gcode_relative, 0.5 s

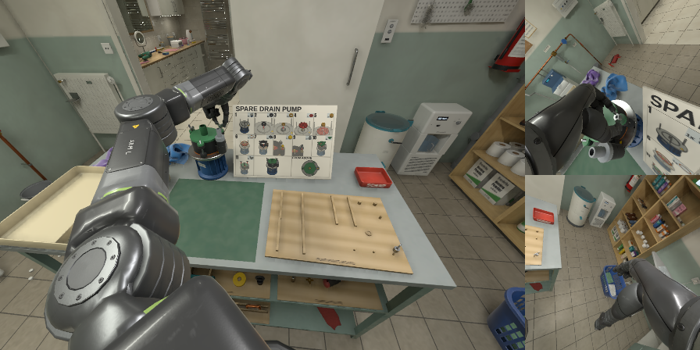R 377 -332 448, 0 0 -100, 100 0 0, 96, tips 15 -12 123, 21 106 124, 4 106 125, -13 107 122, -28 104 102. L 444 692 219, 0 4 -100, 26 -97 -4, 14, tips 14 -26 124, 16 -65 124, 7 -45 63, -10 -43 56, -22 -42 51. Base. Head 45 40. Camera 63 61 563, 52 54 -66, 71 -71 -2

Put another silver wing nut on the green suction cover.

T1 G91 G1 X-0.5 Y-0.1 Z0.1
T2 G91 G1 X-0.7 Y-0.3 Z-8.2 A0.0 B0.0 C0.0 S0.1
T2 M100 (thumb) 1.0 0.7 0.1
